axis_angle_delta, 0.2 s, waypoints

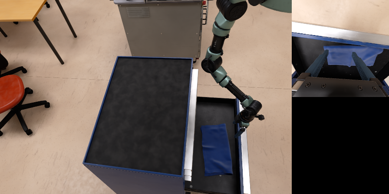R 127 230 693, 15 -13 -98, 67 74 1, 79. Camera 748 535 1971, -23 -53 -82, -81 57 -15

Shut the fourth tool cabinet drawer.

position: -6.2 6.1 -0.6; rotation: 0.09 0.34 -0.94 3.2
